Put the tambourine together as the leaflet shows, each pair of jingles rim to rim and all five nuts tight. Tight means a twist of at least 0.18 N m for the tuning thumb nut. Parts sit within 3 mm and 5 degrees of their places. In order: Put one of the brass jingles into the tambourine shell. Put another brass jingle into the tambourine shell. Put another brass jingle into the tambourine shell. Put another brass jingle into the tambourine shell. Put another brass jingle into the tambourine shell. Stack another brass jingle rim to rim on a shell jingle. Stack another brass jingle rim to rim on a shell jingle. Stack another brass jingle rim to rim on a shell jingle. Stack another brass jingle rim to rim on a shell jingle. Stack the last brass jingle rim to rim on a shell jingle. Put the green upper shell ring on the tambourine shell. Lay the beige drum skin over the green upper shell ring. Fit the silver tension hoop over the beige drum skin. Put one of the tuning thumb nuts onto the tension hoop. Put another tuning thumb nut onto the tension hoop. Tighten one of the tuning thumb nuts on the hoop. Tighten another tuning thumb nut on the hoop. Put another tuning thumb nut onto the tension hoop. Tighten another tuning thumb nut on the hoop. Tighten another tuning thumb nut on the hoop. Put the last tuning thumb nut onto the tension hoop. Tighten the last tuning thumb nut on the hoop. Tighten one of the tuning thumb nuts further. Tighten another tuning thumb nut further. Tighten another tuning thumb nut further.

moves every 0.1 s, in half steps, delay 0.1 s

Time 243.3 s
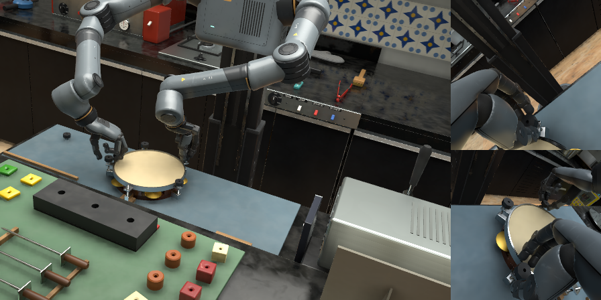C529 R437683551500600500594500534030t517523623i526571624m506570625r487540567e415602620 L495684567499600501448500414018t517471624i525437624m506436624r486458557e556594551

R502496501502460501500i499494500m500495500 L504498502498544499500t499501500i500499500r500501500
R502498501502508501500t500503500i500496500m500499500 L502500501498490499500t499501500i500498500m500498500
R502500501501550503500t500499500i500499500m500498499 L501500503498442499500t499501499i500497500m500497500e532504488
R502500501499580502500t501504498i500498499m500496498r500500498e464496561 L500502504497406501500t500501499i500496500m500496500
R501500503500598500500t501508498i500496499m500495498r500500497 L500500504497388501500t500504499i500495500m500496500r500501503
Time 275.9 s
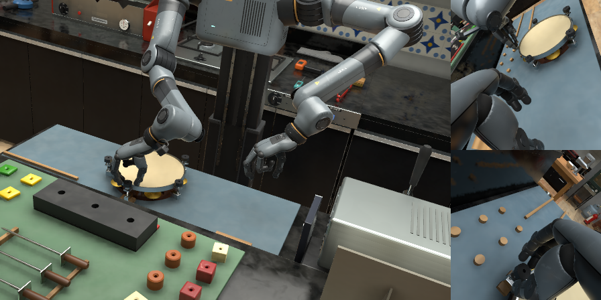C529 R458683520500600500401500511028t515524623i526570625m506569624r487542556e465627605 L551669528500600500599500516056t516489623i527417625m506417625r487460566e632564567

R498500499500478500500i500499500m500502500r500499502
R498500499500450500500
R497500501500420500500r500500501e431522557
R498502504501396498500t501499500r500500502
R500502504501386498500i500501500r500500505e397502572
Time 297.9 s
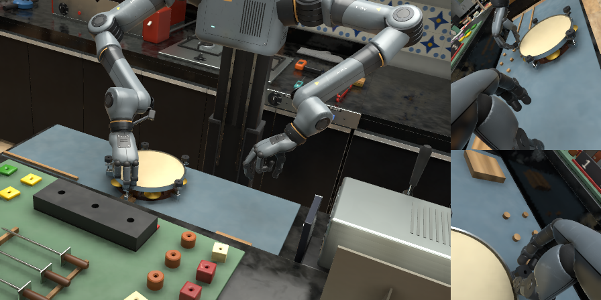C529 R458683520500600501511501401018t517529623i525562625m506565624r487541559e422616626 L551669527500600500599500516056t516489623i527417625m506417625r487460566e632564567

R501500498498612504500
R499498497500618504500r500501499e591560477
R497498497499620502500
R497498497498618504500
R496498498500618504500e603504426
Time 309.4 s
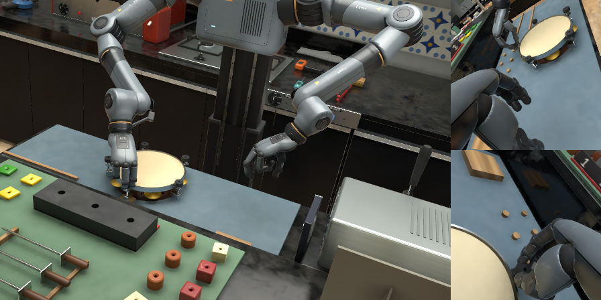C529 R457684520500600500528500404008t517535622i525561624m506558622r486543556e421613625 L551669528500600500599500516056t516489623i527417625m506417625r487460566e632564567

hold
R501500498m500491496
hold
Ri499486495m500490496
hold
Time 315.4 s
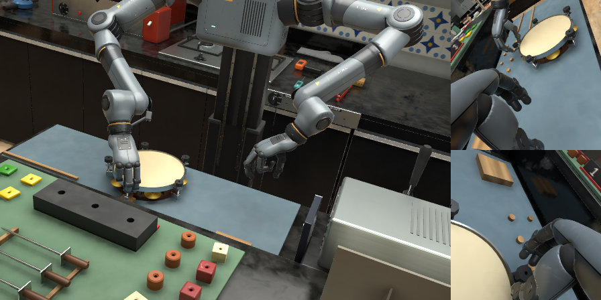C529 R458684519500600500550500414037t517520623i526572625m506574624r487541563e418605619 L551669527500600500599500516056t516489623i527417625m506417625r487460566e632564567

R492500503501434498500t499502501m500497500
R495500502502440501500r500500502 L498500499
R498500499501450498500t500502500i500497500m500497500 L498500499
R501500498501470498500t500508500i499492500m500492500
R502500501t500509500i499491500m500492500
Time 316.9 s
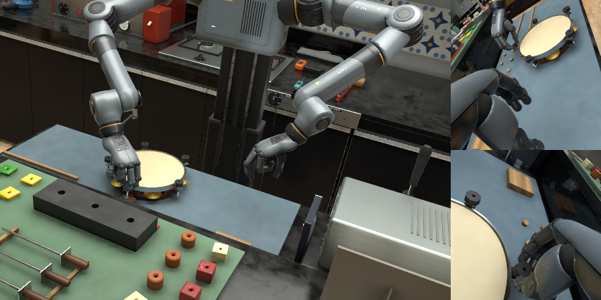C529 R457684520500600501559501420016t515531623i525565624m506562623r487541559e417600615 L551669527500600500599500516056t516489623i527417625m506417625r487460566e632564567

R503500499500546500500t505518494i499490497m500494498r500501498
R503498499500548500500t505521493i499488496m500493497
R503498499499548502500t506523491i499487496m500492496r500501499
R503498497497544501500t505524491i499487496m500491496
R502498496498526499500
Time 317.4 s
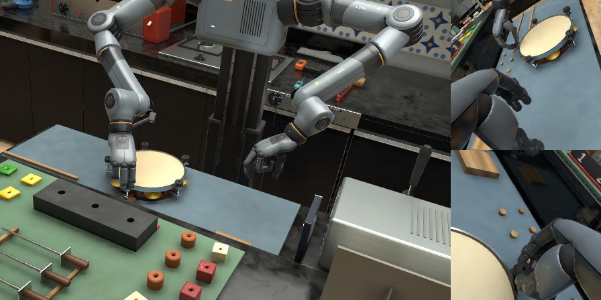C529 R457684520500600501519501402010t515534622i525562624m506560622r487542557e419610623 L551669527500600500599500516056t516489623i527417625m506417625r487460566e632564567

Rt506525490i499486495m500490496
Rt507525490i499485495m500490496
hold
hold
R500500500t508524491m500493497
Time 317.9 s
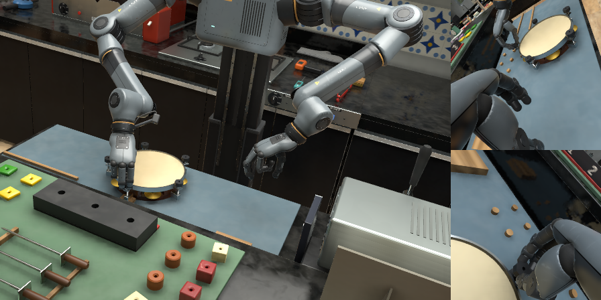C529 R457684520500600500512500401008t514535622i525562624m506557623r486542557e420613625 L551669527500600500599500516056t516489623i527417625m506417625r487460566e632564567

hold
hold
Rt508525490i499483494m500493496
Rt506520493i499486496m500495497
R505498498500492500500t502507498i500495499m500499499
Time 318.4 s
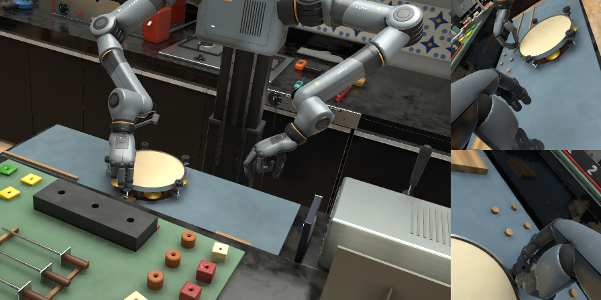C529 R456685520500600500512500401006t515536622i525563625m506554622r486542557e420613625 L551669527500600500599500516056t516489623i527417625m506417625r487460566e632564567

R506496496500484500500t500499500i500500499m500501501
R506494496500482500500t500498500i500501500m500503501
R506496496500482500500i500500499m500504501r500500501
R507496499500476500500t500499500i500501500m500505500
R508498501500468500500t500497500i500504500m500507501r500499501
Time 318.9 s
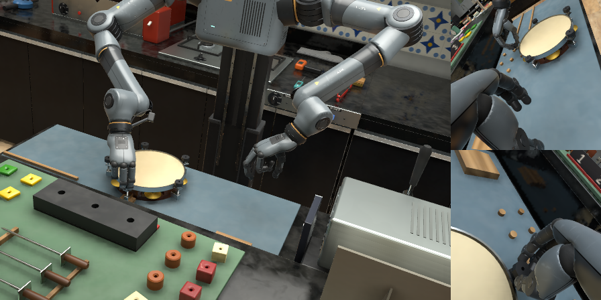C529 R457684520500600500529500404013t515532623i525565624m506557622r487542557e418609622 L551669527500600500599500516056t516489623i527417625m506417625r487460566e632564567

R506498501500464500500t501490500i501510500m500515501r500498504
R504498500501464498500t502498501i500502500m500504503r500498509
R502500501500478500500t502510498i500494499m500496500r500499507
R499500502t503524494i499486498m500487497r500500502
Rt504533487i499484495m500485493r500500497
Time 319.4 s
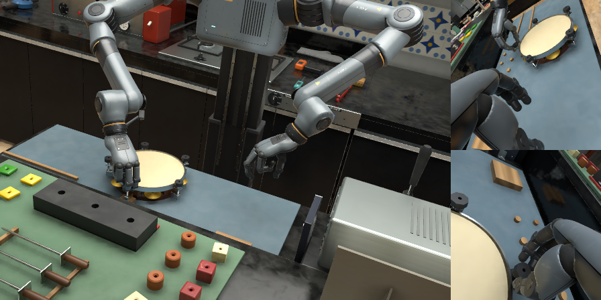C529 R457684519499600500550500414018t516529623i525566624m506562624r487540565e416602618 L551669527500600500599500516056t516489623i527417625m506417625r487460566e632564567

R500498500501502498500t505530488i499486496 L497500501
R500500500500518500500t505527490i499487496m500487494r500500497
R503500499502538501500t504520493i499490497m500491496r500500497
R503498499502548501500t504522492m500490496
R503498499500550500500t504523491i499490497m500490496r500501497
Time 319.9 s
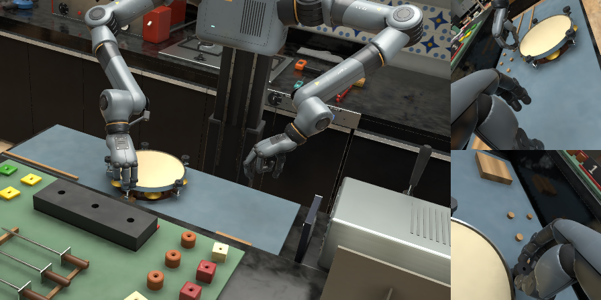C529 R457684520500600501533501406013t515533623i525564624m506560623r487540560e417606620 L551669527500600500599500516056t516489623i527417625m506417625r487460566e632564567

R503498499497550501500t505525490i499489497m500490496
R503498497497550501500t506526489i499488496m500490495r500501498
R504496495499550502500t507526489i499486495m500490495r500501499
R504496495499550502500t507524491i499487496m500491496r500501499e529530498 L503500499
R505496494499550502500t506522492i499488497m500493497r500501499
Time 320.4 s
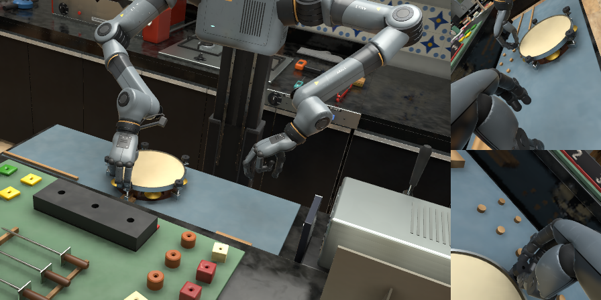C529 R457684520500600501486501401005t513537622i525563624m506554622r487542557e424618626 L551669528500600500599500516056t516489623i527417625m506417625r487460566e632564567

R505496494500550500500t506521492i499489497r500501499
R504496491500550500500t505517494i499489497m500498499
R503496488499550502500t505513496i499490497m500501501
R503498488499550502500t505510497i499492498m500503502
R504498491499548502500t505508499i500494499m500504503
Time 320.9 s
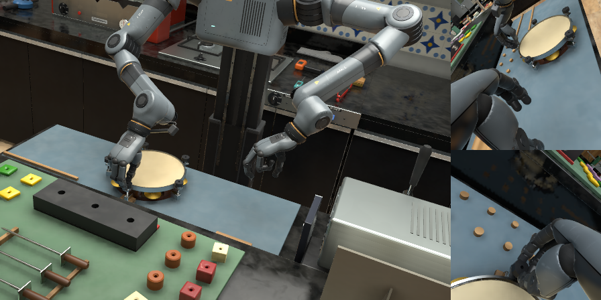C529 R457684521500600501443500418003t513537622i525564624m506550620r486543556e433625624 L551669528500600500599500516056t516489623i527417625m506417625r487460566e632564567

R504498491499532502500t505506499i500497500m500505503
Rt505505499i500498500r500500501
Rt505504499m500504501r500499502
Rt505503499i500500499m500504501r500499503
R502502496500500500500r500499503
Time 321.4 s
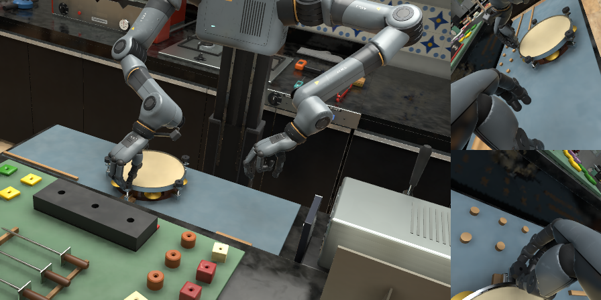C529 R456684521499600500428500430008t513534623i525563625m506554623r487542558e439627621 L551669528500600500599500516056t516489623i527417625m506417625r487460566e632564567

Ri500499500r500499503
Rr500499503
hold
Rt504504499
R505500494501492498500t502502500i500499500
R509498491501484498500t500501500i500499500r500500499
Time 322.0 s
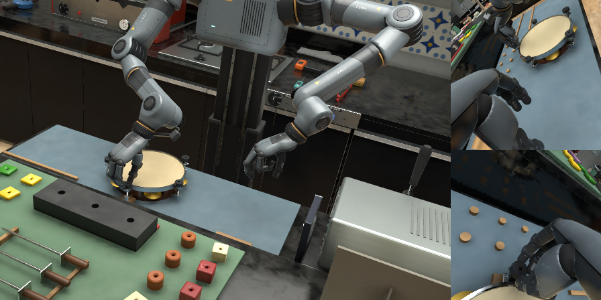C529 R456684521499600500428500430012t513532623i525565625m506557624r487541562e439627621 L551669528500600500599500516056t516489623i527417625m506417625r487460566e632564567

R509498491500482500500t501500500i500501500m500501500
R507498494498482499500t502502500i500499500m500501500
R507498494499468497500t503502500i500500499
R508500493501450498500t503500500i500502500m500503500
R510500493500424500500t504494499i501508499m500512500r500500502e447464511
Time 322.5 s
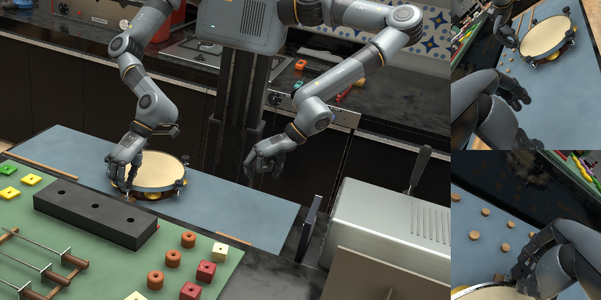C529 R457684520500600500443500418016t511529624i525566625m506558624r487541561e435626623 L551669528500600500599500516056t516489623i527417625m506417625r487460566e632564567

R509500495499398497500t505492499m500516501r500500503e430442506
R505500498499396497500t506492499i500504500m500515501r500500504e433430494
R500500500501408498500t503497500i500499500m500505501r500500503
R498500504501416498500t500500501m500499500
R496498505499426497500t499502501i500499500m500497500r500500501
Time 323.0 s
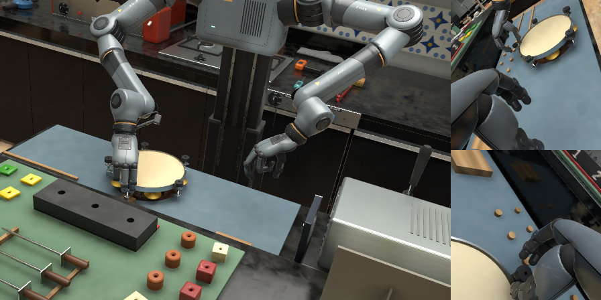C529 R459684519499600501523501403036t518521623i526572625m506575625r487541565e420611622 L551669527500600500599500516056t516489623i527417625m506417625r487460566e633564567

R493500506501438498500t499502500i500498500r500500501
R495502502501460498500t499507500i499493500m500494500 L498500499
Rt499511500i499489500m500489500
Rt500502500i500499500m500499500
Rt501510497i500496498m500497498r500500499
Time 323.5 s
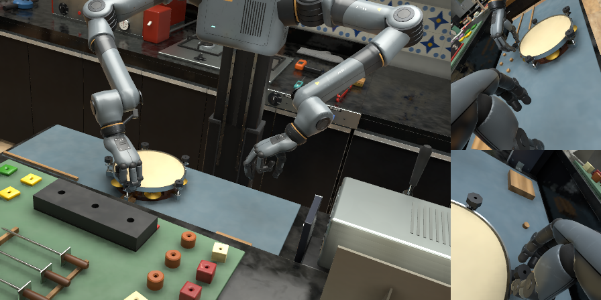C529 R458684519500600500564500424022t517527624i525565625m506567625r487541566e417599614 L551669527500600500599500516056t516489623i527417625m506417625r487460566e632564567

R500500500t502521492i499491496m500493496r500500497
R503500499t503529489i499485495m500487495 L502500501
R503498499500514500500t504526490m500489496r500500497
R503498497500532500500t504527490i499484495m500489496r500500497
R502498496500542500500t505526490i499486495m500490496
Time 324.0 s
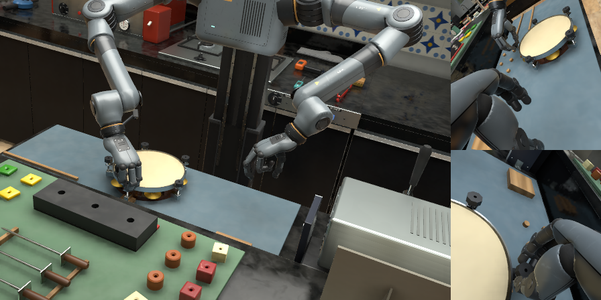C529 R458684520500600500561500421017t515530623i525564624m506563623r487541563e417599614 L551669527500600500599500516056t516489623i527417625m506417625r487460566e632564567

R502498496500544500500t504521493i499489497m500493498r500500497
R502498496497546501500t504520493i499491498m500494498
R502498495497546501500t504525491i499489497m500491497r500501497
R503500493500544500500t505526490i499487496m500489496
R501500494500544500500r500501498
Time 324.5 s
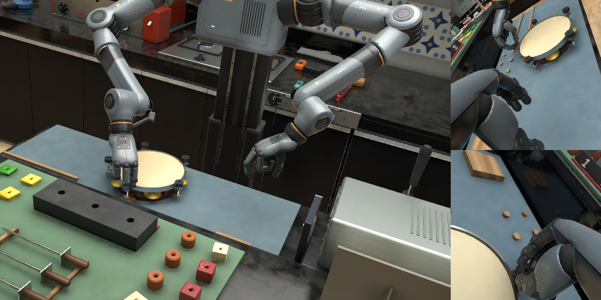C529 R458684520500600500524500403010t514534622i525560624m506561623r487541559e419609622 L551669528500600500599500516056t516489623i527417625m506417625r487460566e632564567

R501500494499546502500t507525490i499490496m500491496r500501498
R501500494499544502500t507523492i499492497m500492496
R500500496500530500500t507521492i499493497m500493496r500501499
R500500496500512500500t507520493m500493497
hold
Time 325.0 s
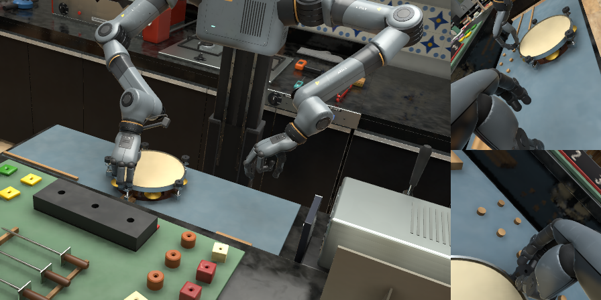C529 R458684519500600500486500401013t514532623i525560624m506562624r486543556e425618625 L551669528500600500599500516056t516489623i527417625m506417625r487460566e632564567

Rt507523492i499491497m500491496
R501500498t507525491i499490497m500490496
hold
hold
hold
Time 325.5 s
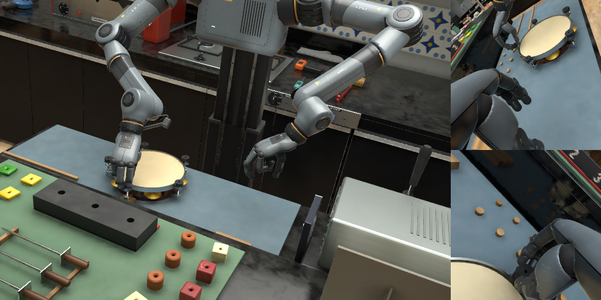C529 R458684519500600500486500401016t514530623i525562624m506563624r486543556e425618625 L551669528500600500599500516056t516489623i527417625m506417625r487460566e632564567

R499502497500498500500t507524492m500490496
R500502496500492500500t503512497i500495498m500495498
R500500496500484500500t499500500i500501500m500501500
R500500496500482500500t500499500
R499500497500480500500
R498500499500468500500t500501499i500501500m500501500
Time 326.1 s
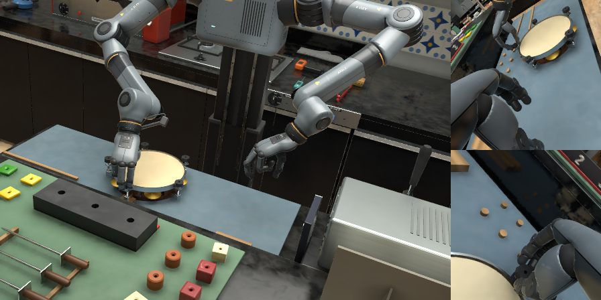C529 R458684519500600500495500400020t514527624i525563624m506564624r486543556e423617624 L551669528500600500599500516056t516489623i527417625m506417625r487460566e632564567

R497502501500454500500t500500499i500503500m500502500
R497502501500442500500t500495499i501508500m500508500r500499503
R497500501501436498500t501495500m500507500r500498506
R496500500503434499500t502496500m500504500r500497507
R493500501502438501500t502499500r500499506
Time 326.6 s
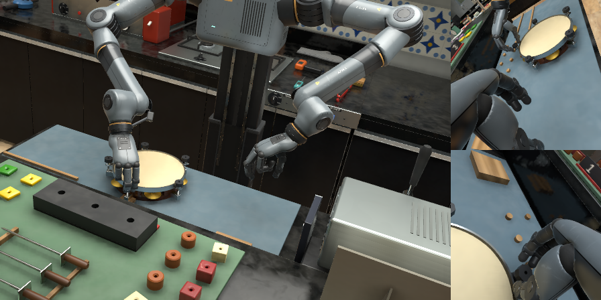C529 R459684519500600500539500408031t515523623i526569624m506571624r487542559e417605619 L551669528500600500599500516056t516489623i527417625m506417625r487460566e632564567

R496502505500444500500t501501500r500500505
R500500504499460497500t500507500i499494500m500495500r500500503
R501498503501480498500t500511500i499489500m500489500
Rt500510500i499489500m500489500
R500500500500500500500t500507500i500498500m500495500
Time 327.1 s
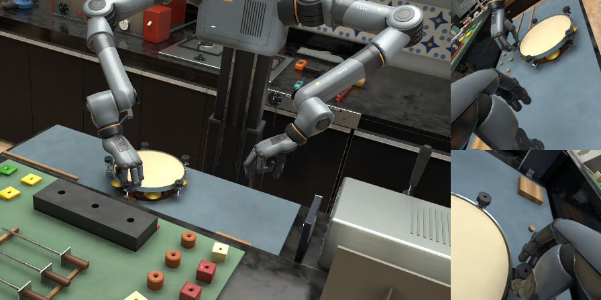C529 R458684520500600500573500432022t517528623i525566625m506567624r487540566e417597611 L551669527500600500599500516056t516489623i527417625m506417625r487460566e632564567

Rt501505498i500497498m500498498
Rt502517494i499491496m500493496r500500497
Rt503527489i499485495m500487494
Rt503527489i499485495m500486494r500500497
R500498500500512500500t503528489i499484495m500486494r500500497
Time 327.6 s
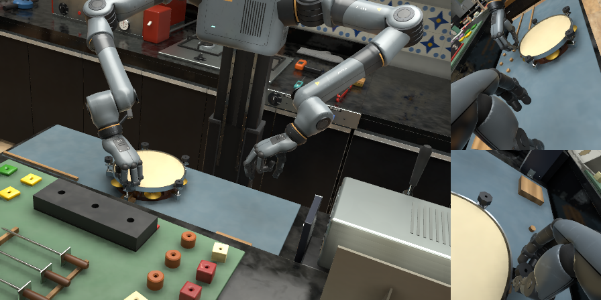C529 R458684520500600500573500432017t517530623i525563624m506564624r487540564e418597611 L551669527500600500599500516056t516489623i527417625m506417625r487460566e632564567

R500500500500532500500r500500497
R500500500500542500500t504527489r500500497
R498500499500544500500t506528489r500500497
R501500498500546500500
R501500498500546500500t506528489i499484495m500485494r500501498
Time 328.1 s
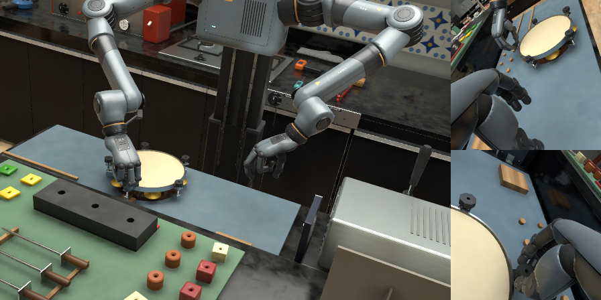C529 R458684520500600501552500415014t515532622i525561624m506563624r487540560e416599615 L551669528500600500599500516056t516489623i527417625m506417625r487460566e632564567

R502500496499546502500t506526489
R502498496499546502500t506526490i499486495m500487495r500501499
R502498496497546501500r500501499
R502500496498546499500t506526490r500501499
R502500496500546500500t506524491i499488496m500488495r500501499e524532504
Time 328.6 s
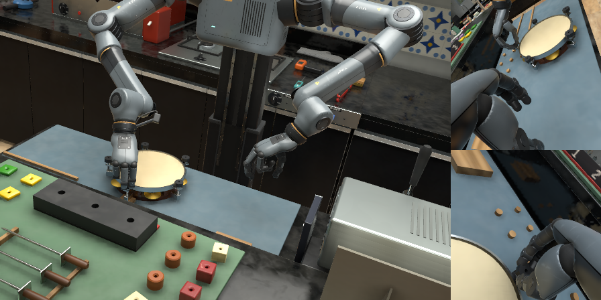C529 R458684520500600500511500401009t514534622i524558624m506560624r487542557e420611623 L551669528500600500599500516056t516489623i527417625m506417625r487460566e632564567

R499500497501546503500t506523492
R499500497499534502500t506521493i499490497m500489496
R499500497500516500500t506519494i499491497m500490496
Rt507518495i499493498m500491497
Rt507516496i500494498m500492497
